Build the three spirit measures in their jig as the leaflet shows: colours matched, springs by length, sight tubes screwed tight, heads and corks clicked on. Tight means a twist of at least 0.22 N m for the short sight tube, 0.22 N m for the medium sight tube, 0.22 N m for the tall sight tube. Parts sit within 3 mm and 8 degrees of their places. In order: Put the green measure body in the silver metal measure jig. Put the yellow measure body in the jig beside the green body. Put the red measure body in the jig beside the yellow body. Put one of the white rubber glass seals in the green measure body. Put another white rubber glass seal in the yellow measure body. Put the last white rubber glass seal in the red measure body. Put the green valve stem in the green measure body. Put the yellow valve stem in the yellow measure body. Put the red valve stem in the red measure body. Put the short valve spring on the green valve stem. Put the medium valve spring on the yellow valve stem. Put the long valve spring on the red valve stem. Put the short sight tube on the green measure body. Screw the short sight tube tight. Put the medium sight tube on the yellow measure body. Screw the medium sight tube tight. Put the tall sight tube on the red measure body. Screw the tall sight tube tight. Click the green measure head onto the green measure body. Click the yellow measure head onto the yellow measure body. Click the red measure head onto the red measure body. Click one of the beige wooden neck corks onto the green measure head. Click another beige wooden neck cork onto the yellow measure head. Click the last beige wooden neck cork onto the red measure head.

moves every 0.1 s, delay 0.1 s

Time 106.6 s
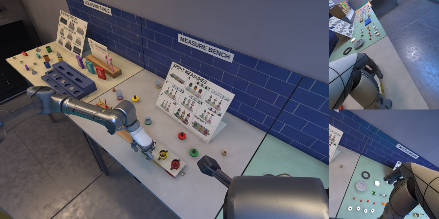C546 R547597280500600500587500550104t509490633i525612635m507613635r489613631e533581188 L477696370491600498418494556033t514483624i516415625m507453580r489456571e375636398

hold
hold
hold
hold
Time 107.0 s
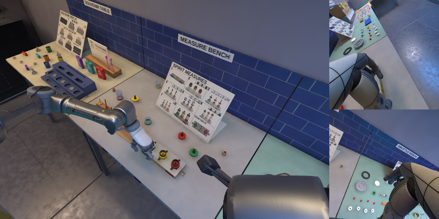C546 R547597280500600500587500550104t509490633i525612635m507613635r489613631e533581188 L477696370491600498418494556033t514483624i516415625m507453580r489456571e375636398

hold
hold
hold
L492499509
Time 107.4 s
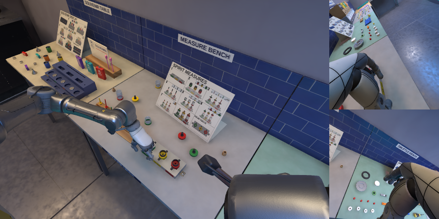C546 R547597280500600500587500550104t509490633i525612635m507613635r489613631e533581188 L477696370491600498418494556033t514483624i516415625m507453580r489456571e375636398

L483499520500501499500
L474499533500502498500
L469499540500502498500
L466499545501502498500
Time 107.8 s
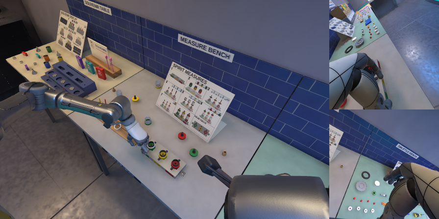C546 R547597280500600500587500550104t509490633i525612635m507613635r489613631e533581188 L470696380493600498419495558033t514483624i516415625m507453580r489456571e369632399

L465499546501502498500
L466498546500502499500
L466498546500502499500
L466498546501502499500
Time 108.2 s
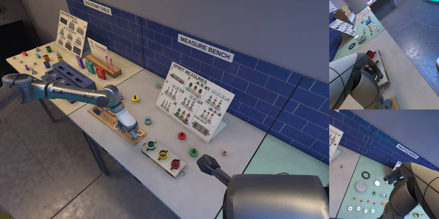C546 R547597280500600500587500550104t509490633i525612635m507613635r489613631e533581188 L456696399496600499420497560033t514483624i516415625m507453580r489456571e358623401

L465499546501502498500
L465499546500502499500
L466500545500502499500
L471508538501502499500
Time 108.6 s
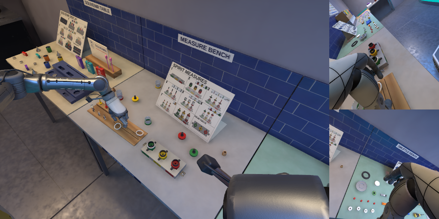C546 R547597280500600500587500550104t509490633i525612635m507613635r489613631e533581188 L442696419499600499422500562033t514483624i516415625m507453580r489456571e351618400

L477517529
L487523516501501500500
L495523505
L500515498
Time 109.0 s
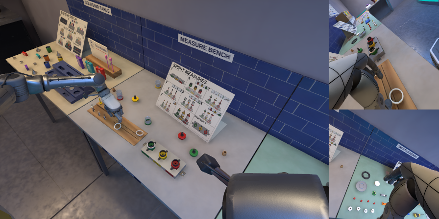C546 R547597280500600500587500550104t509490633i525612635m507613635r489613631e533581188 L435703430501600500423501564033t514483624i516415625m507453580r489456571e352622399

hold
hold
hold
hold
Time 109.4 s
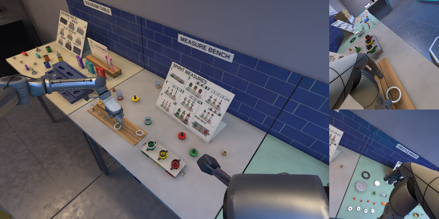C546 R547597280500600500587500550104t509490633i525612635m507613635r489613631e533581188 L435706430500600500423500564033t514483624i516415625m507453580r489456571e353625399

L499499499
L500503499
L501511500
L502518500
L501521500e513513499
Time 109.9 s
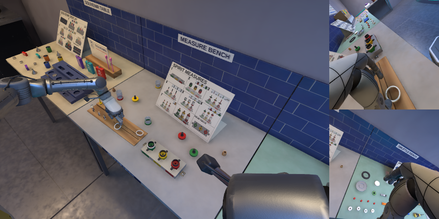C546 R547597280500600500587500550104t509490633i525612635m507613635r489613631e533581188 L435708430500600500423500564033t514483624i516415625m507453580r489456571e354626399

L501520499
L500517499
L500512498
hold
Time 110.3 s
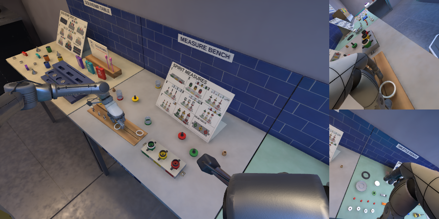C546 R547597280500600500587500550104t509490633i525612635m507613635r489613631e533581188 L436717430500600500423500564033t514483624i516415625m507453580r489456571e357631398

hold
L499499499
hold
Lt501497498i501504498
Lt501496498i501506498
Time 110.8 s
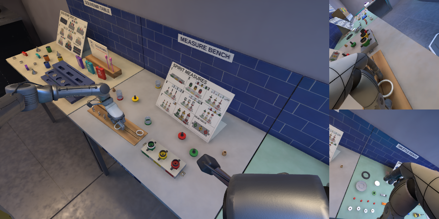C546 R547597280500600500587500550104t509490633i525612635m507613635r489613631e533581188 L435718430500600500423500564033t514483624i516415625m507453580r489456571e358632397

Lt501496498
Li500505500
Lt500498500i500505500
Lt500498500i500505500
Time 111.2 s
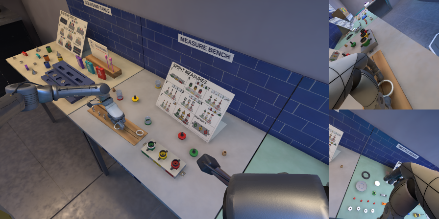C546 R547597280500600500587500550104t509490633i525612635m507613635r489613631e533581188 L435718430500600500423500564025t515479622i517422623m507453580r489456571e358632397

Li500505500
Lt500499500i500501500
Lt500496499i501503498m500500498r500500498
Li501504498m500500496r500500497
Lt500495499i500505499r500500497
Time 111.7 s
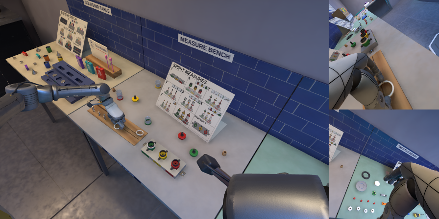C546 R547597280500600500587500550104t509490633i525612635m507613635r489613631e533581188 L435718430500600500423500564022t515478622i518426623m507453579r489456570e358632397

Lm500500497r500500497
Lt500495500m500500497r500500497
Lm500500497r500500497
Lt500495499m500500497r500499497
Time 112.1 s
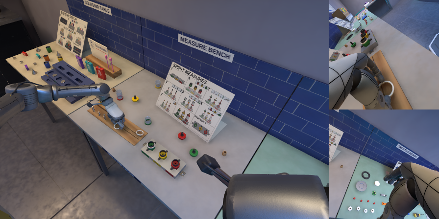C546 R547597280500600500587500550104t509490633i525612635m507613635r489613631e533581188 L435718430500600500423500564021t515477622i517426623m507453574r489456566e358632397

Lt500495499m500499497
L500496499t500495499
L500490499
L500486499t500495499i501505499r500499499
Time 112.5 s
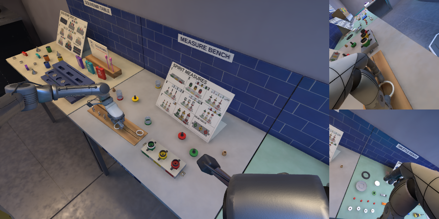C546 R547597280500600500587500550104t509490633i525612635m507613635r489613631e533581188 L436717430500600500423500564021t515476622i517427623m507452571r489455564e358632398

L499484499t500495499
L499486498t500497500i500504499
Li500503499m500501501r500500501
Lm500501502r500501502
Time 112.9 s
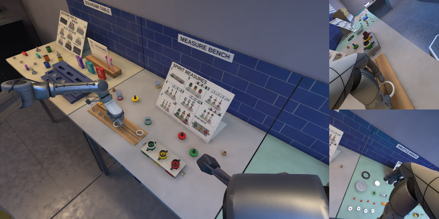C546 R547597280500600500587500550104t509490633i525612635m507613635r489613631e533581188 L435712430500600500423500564021t515476622i517427624m507452571r489454563e355628398

hold
hold
L500498499
hold
L500497498
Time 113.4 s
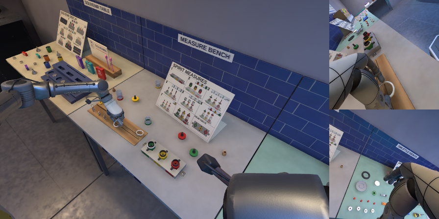C546 R547597280500600500587500550104t509490633i525612635m507613635r489613631e533581188 L435712430500600500423500564020t515476622i517427624m507453573r489455565e355628398

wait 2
L500499499
hold
L500497499
L500486498
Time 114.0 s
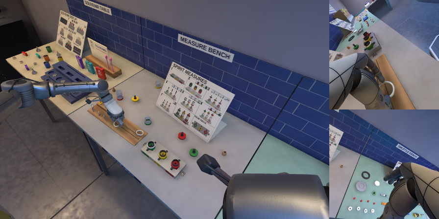C546 R547597280500600500587500550104t509490633i525612635m507613635r489613631e533581188 L436712430500600500423500564020t515476623i517427624m507453573r489455565e356628398

L503474496499499500500
L510463491498496501500
L520460484497494501500e499480506
L532467476496491501500e506486506
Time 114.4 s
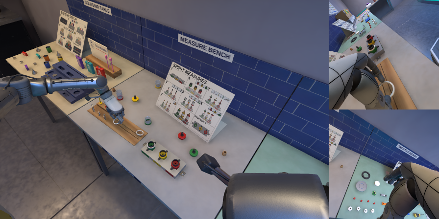C546 R547597280500600500587500550104t509490633i525612635m507613635r489613631e533581188 L438703429500600499422500562020t515476623i517427624m507453573r489455565e353623400

L540480470494489501500t500496499i500504499
L545490466493487501500t500495499r500500499
L545496466493486501500i501505499m500499499r500499499
L545499466494486501500t500494499i501506498m500499498r500499498
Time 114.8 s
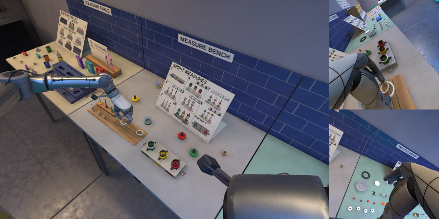C546 R547597280500600500587500550104t509490633i525612635m507613635r489613631e533581188 L453694418498600492413502549020t515476622i517427624m507453573r489455564e357621401

L545499465494487501500t500494499m500500497r500499498
L546499465494487501500t501493499i501507498m500500497r500499498
L546499465494486501500r500499498
L546500465494486500500
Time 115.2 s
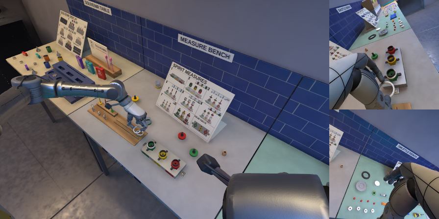C546 R547597280500600500587500550104t509490633i525612635m507613635r489613631e533581188 L471694403497598482405503532020t515476623i518427624m507452569r489454562e367626401

L545500465494486500500
L545500465494487501500e534519493
L543501466494487501500e535520491
L537510472496489500500e531523488
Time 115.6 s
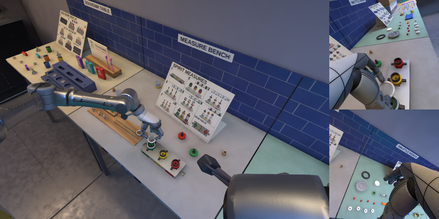C546 R547597280500600500587500550104t509490633i525612635m507613635r489613631e533581188 L490694389500596472401503512020t515476623i518427624m507452569r489453561e379634399

L527520478497491500500
L515525487
L504524495
L499516500
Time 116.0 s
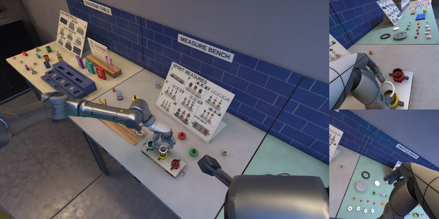C546 R547597280500600500587500550104t509490633i525612635m507613635r489613631e533581188 L503700379502594467400502500020t515476623i518427624m507452569r489453561e388642395

Li501506498m500499499
Lt500496499i500504499m500500501r500501501
Lm500500503r500501502
Lm500501504r500501503
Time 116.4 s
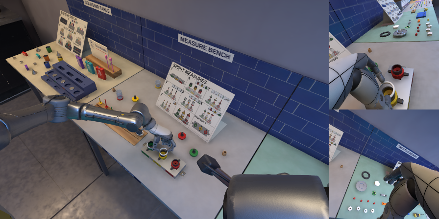C546 R547597280500600500587500550104t509490633i525612635m507613635r489613631e533581188 L503704380503595468400503500021t515476623i518427624m507451568r489454561e389644393

Li501504498r500501503
L499500499
L498500499
hold
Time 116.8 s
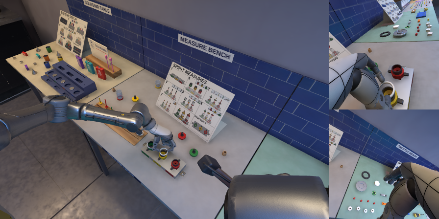C546 R547597280500600500587500550104t509490633i525612635m507613635r489613631e533581188 L503704380503595468400503500020t515476623i518427624m507452572r489455564e389644393

hold
hold
L499499498505500500500
L498499497510500500500
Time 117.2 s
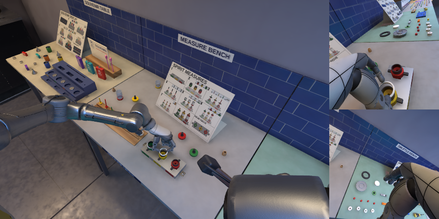C546 R547597280500600500587500550104t509490633i525612635m507613635r489613631e533581188 L503704380503595468400503500020t515476623i518427624m507452572r489455565e389644393

L498500495512499500500
L499500496511499500500
L499503497508500500500
L499504499
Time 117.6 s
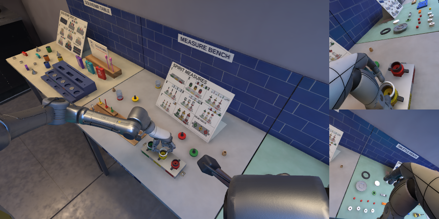C546 R547597280500600500587500550104t509490633i525612635m507613635r489613631e533581188 L502705379503599483400503500020t515476623i518427624m507452572r489455565e388646392

L499503501
L499501502499500500500
L499502503495500500500
L499502502491500500500
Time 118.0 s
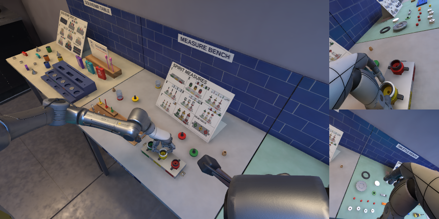C546 R547597280500600500587500550104t509490633i525612635m507613635r489613631e533581188 L502706379502599484400502500020t515476623i518427624m507452572r489455565e388647391

L499501501488500500500
L499500500488500500500
hold
L500499499497500499500
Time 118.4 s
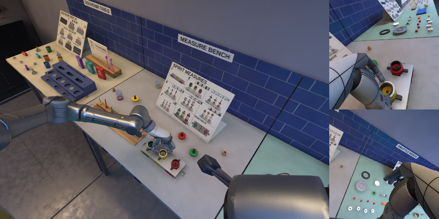C546 R547597280500600500587500550104t509490633i525612635m507613635r489613631e533581188 L502707380502595469400502499020t515476623i518427624m507452572r489455565e389645393

hold
L499499499500500500500
hold
L499503499
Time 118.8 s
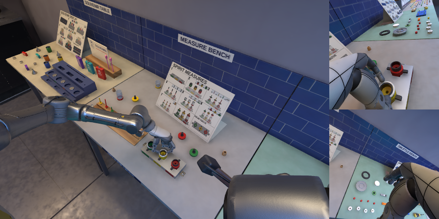C546 R547597280500600500587500550104t509490633i525612635m507613635r489613631e533581188 L502707380502595468400502500020t515476623i518427624m507452572r489455565e389645393

L499506499
L499505499
hold
hold
